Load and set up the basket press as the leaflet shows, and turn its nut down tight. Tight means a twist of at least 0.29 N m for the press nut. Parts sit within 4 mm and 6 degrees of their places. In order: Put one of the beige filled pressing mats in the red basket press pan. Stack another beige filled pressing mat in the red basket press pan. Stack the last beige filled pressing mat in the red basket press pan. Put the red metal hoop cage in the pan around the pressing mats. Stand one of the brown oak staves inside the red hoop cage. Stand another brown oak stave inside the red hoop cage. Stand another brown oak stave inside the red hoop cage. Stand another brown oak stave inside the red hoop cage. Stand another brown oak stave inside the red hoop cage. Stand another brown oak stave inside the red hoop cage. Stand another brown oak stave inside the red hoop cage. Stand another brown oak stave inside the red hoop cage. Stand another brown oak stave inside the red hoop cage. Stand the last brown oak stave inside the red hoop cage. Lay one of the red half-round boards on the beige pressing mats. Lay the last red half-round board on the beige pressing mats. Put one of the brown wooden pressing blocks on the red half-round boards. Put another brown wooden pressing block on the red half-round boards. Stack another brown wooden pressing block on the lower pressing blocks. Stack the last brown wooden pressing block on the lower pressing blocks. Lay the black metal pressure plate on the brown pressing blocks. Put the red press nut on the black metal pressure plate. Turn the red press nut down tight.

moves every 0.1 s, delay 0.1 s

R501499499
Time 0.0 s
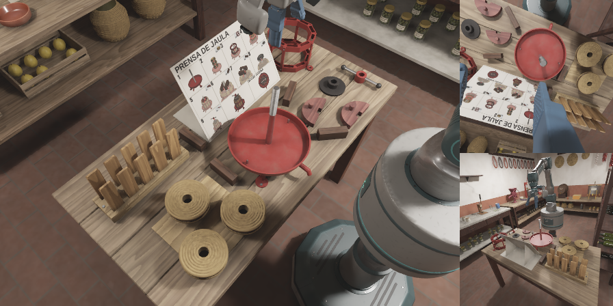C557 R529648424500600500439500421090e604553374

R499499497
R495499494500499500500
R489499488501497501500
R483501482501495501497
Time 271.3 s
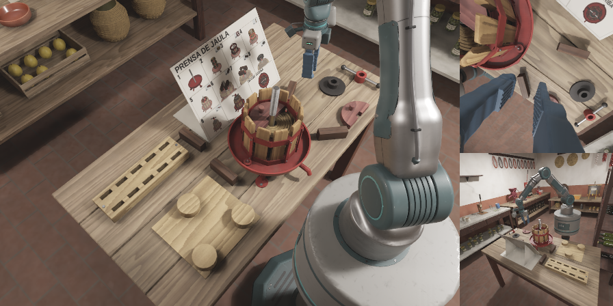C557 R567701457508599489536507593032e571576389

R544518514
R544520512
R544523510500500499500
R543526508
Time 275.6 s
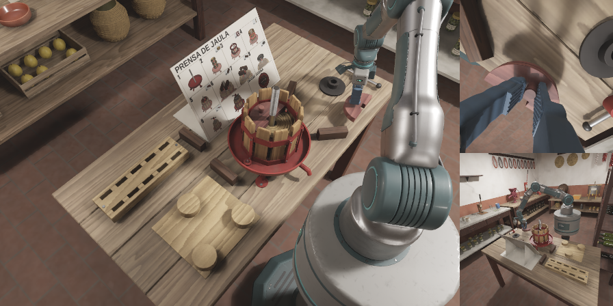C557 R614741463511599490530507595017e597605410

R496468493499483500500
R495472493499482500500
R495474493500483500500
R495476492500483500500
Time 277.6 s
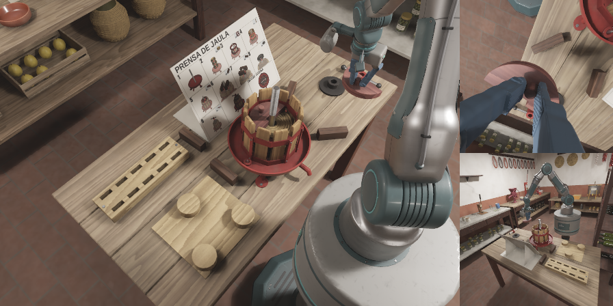C557 R598703446513599508416507554017e586567379

R489490487499483500500
R489490488500483500500
R489491488500483500500
R489491488500482501500
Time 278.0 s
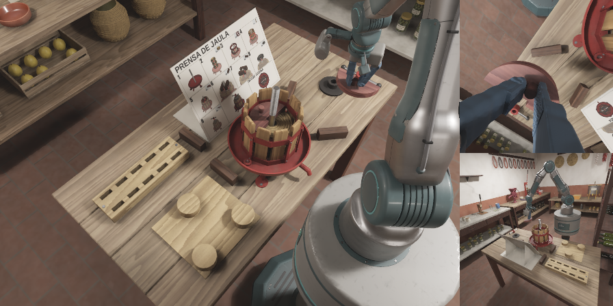C557 R594699441511599511405507531017e584563373

R488492488500482501500
R487492488500483500500
R487493488499483500500
R488493487499482500500
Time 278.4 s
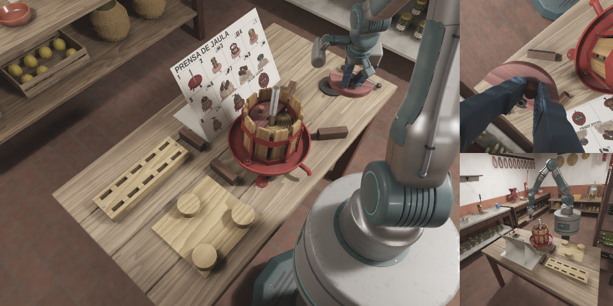C557 R588696437508599513400507505017e583559367

R489493487500482500500
R488493486500483500500
R487493486500483500500
R487493487500482500500
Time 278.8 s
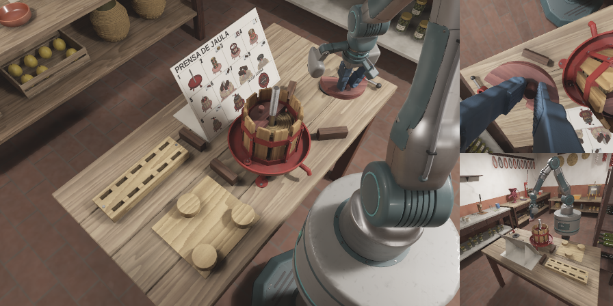C557 R583694431504599514403507478017e581557362

R487494487500482501500
R486494487500483501500
R485495486500483500500
R484495485500483500500
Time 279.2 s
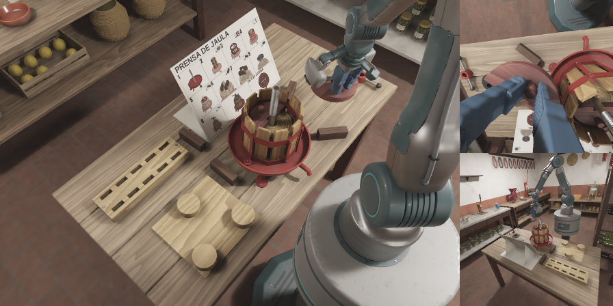C557 R577692426500599515412507454017e580555357

R483495485500482500500
R482495485500482500500
R481496484500483500500
R481498483499483501500
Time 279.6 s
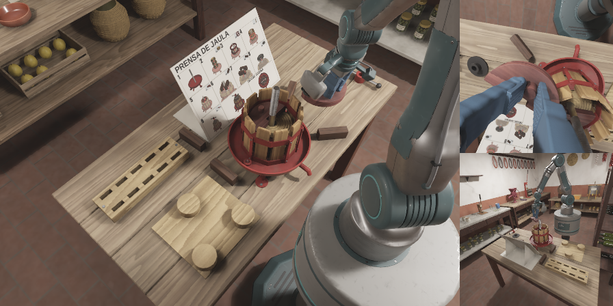C557 R570690420497599515427508432017e579553352

R482498484500482501500
R480498483500482500500
R476497482500483500500
R470498481500484500500
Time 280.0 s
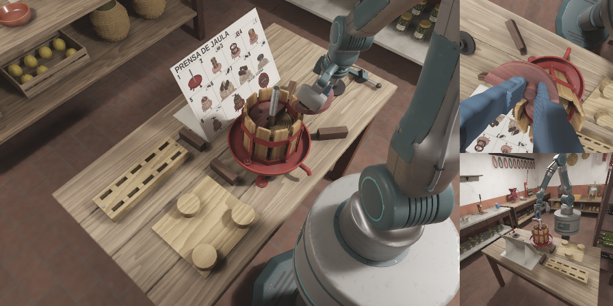C557 R561690414493599513447508415017e577552348

R466500481500486501500
R466502483500492501500
R469503487
R476503493
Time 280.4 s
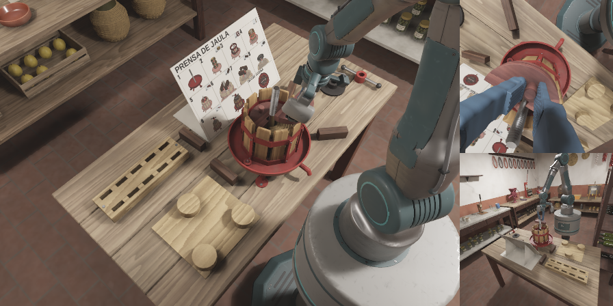C557 R548691407491599512462508408017e573551345

R485502499499500501500
R493501500
hold
hold
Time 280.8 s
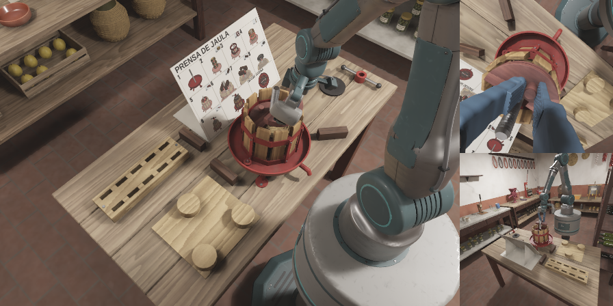C557 R542692406491599511462507408017e570552347

R500498499501500500500
hold
hold
R499499501
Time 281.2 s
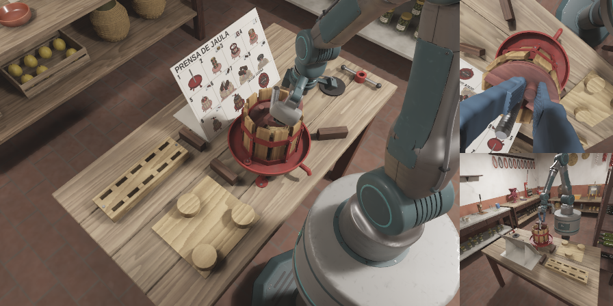C557 R542692406491599512462507408017e570552346

R497501503
R494504505
R493508505
R496513503
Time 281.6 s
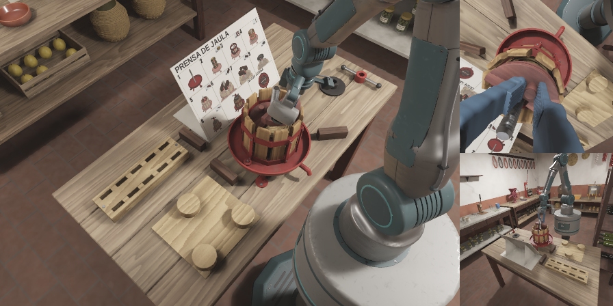C557 R540694408491599512462507408017e569553349

R499518500
R500518498
R500515498
R500511498
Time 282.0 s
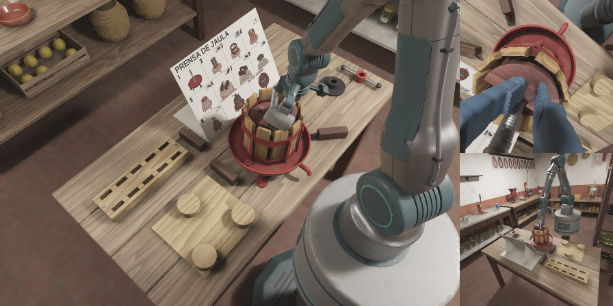C557 R539702408491599512462507408017e565556356

R501507499
hold
hold
hold
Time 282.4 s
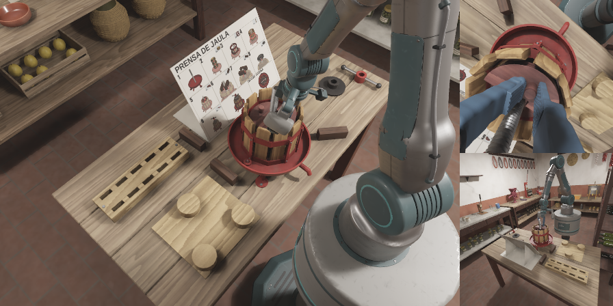C557 R539705409491599512462507408017e564557359

R500501498
R501504498
R501507498
R501508499
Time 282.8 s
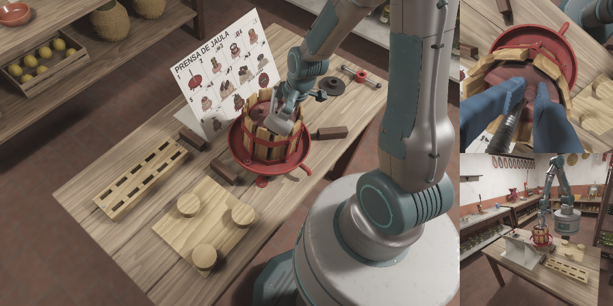C557 R539706408491599512462507408017e563558360

R500510499
R501510499
R501509499
R500507498
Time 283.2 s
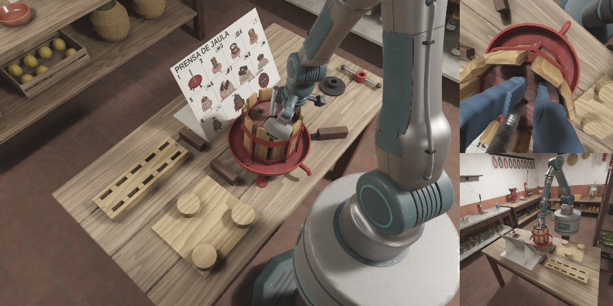C557 R539711408491599512462507408017e562560364

R500504498
R500502498
hold
hold
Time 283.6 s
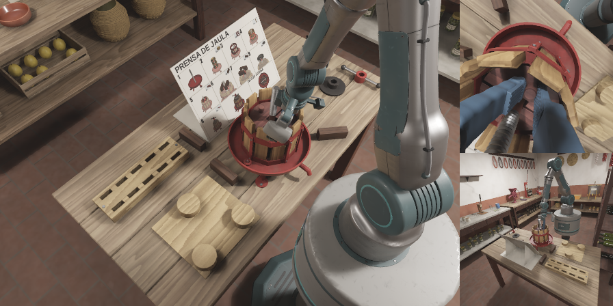C557 R539713408491599512462507408017e561562367

R500499499
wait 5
R501500499
hold
hold
R500500499500500500515
R500500499500500500507
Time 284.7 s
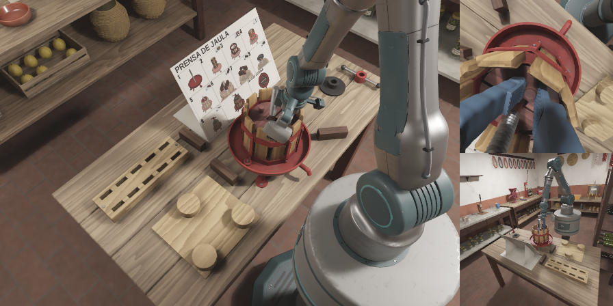C557 R539713408491599512462507408017e561562367

hold
hold
hold
hold
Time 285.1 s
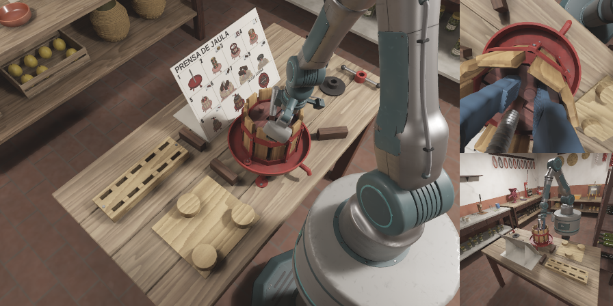C557 R539713408491599511462507408024e560562367

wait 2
R500496498
R500491497
R500488497
R501486497
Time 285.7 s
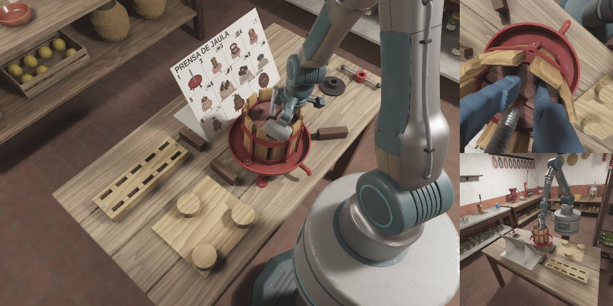C557 R539711408491599511462507408024e561561365

R501479498
R503473498
R511468496
R522468495500500500517
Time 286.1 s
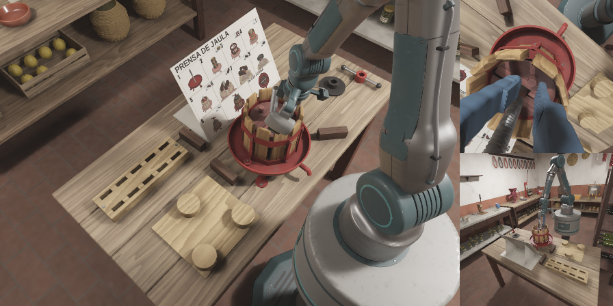C557 R540702408491599512462507408024e565556358

R536478499500499500500
R547491505500498499500
R552502511499495498500
R551509515498493498500
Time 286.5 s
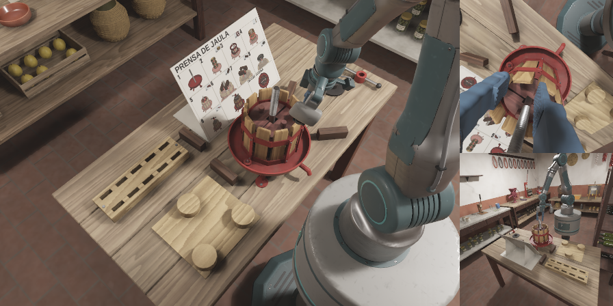C557 R556694409490599511464507407041e574552349

R549515517498491497500
R547519519498489496500
R543523519498487496500
R540527519498487496500
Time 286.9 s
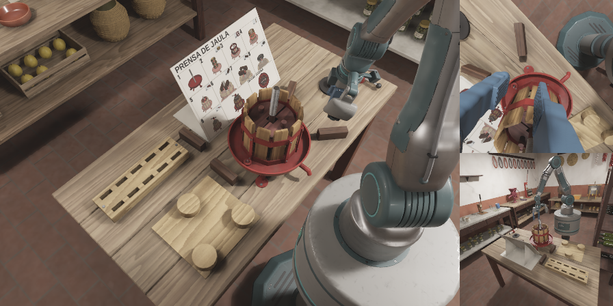C557 R576701417492599507478505403041e581556359

R537532519498487496500
R534537519498487495500
R529543517499488495500
R524546515499489496500
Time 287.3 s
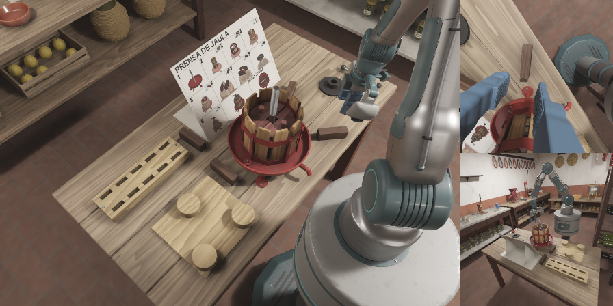C557 R591715425496600502497501400041e588565377

R519548512499490497500
R513547509500492497500
R508543504501495498500
R504536502
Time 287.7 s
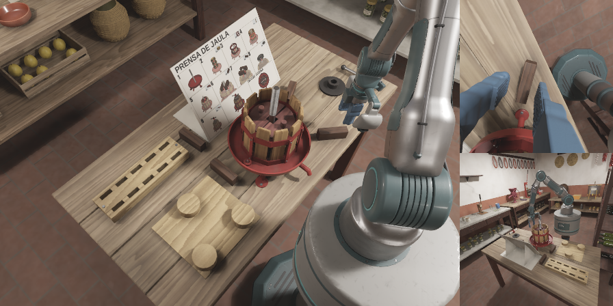C557 R598735430499600499510500401041e593581394

R502526500501499499500
R501517499
R500508498
hold
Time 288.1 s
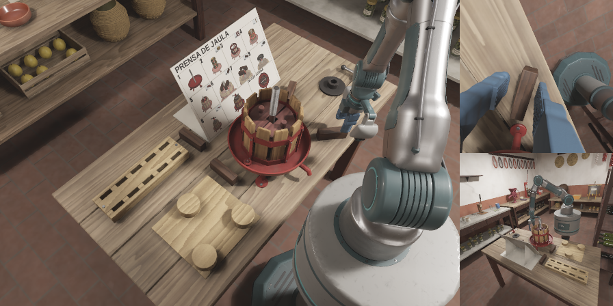C557 R599746431500600500512500401041e595590401

hold
R500504499
R500510499
R499514500
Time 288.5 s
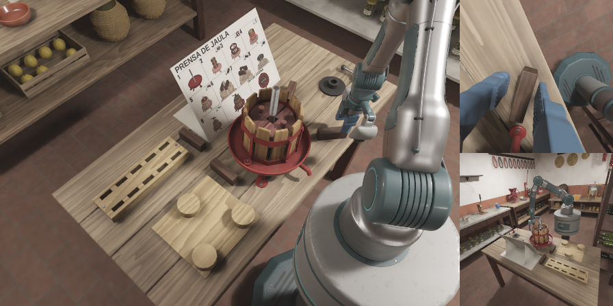C557 R599748431500600500512500401041e595591402

R499513500
R500511500
R501508500
R500504500
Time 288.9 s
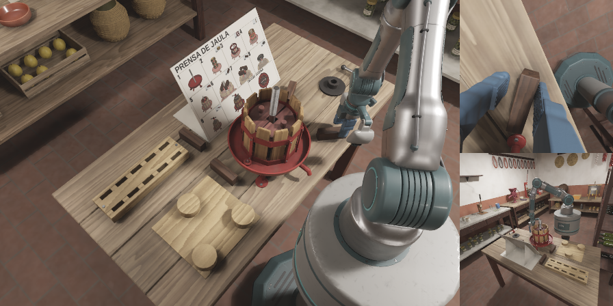C557 R599753431500600500512500401041e595597405

R500501499
R500499499
R500499499500500500460
R500498499500500500460
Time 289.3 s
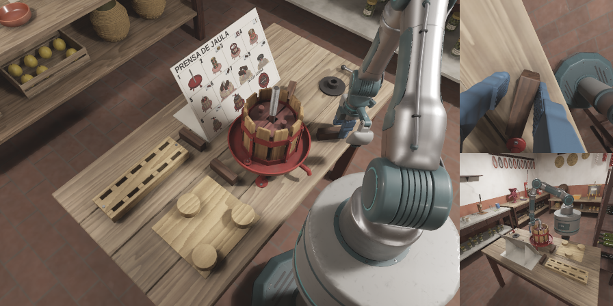C557 R599754431500600500512500401041e595598406

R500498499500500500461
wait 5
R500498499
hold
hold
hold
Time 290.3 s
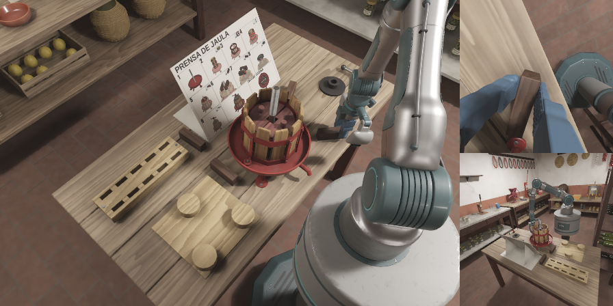C557 R599754431500600500512500401027e595598406

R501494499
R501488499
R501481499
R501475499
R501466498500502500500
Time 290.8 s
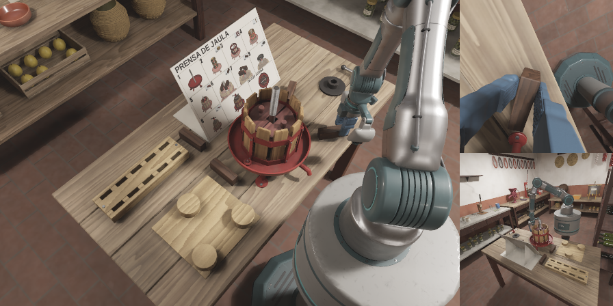C557 R599750431500600500512500401028e595594404

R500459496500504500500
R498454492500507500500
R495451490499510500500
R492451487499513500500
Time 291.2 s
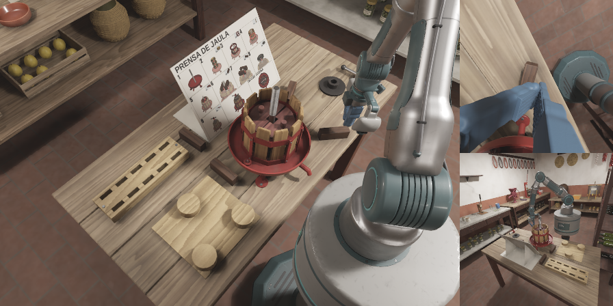C557 R599734430500600501506501400000e593581394

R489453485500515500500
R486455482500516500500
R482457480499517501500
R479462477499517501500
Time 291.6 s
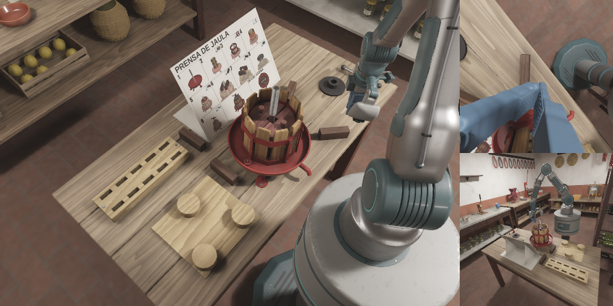C557 R595714424501600501485501401000e589566378

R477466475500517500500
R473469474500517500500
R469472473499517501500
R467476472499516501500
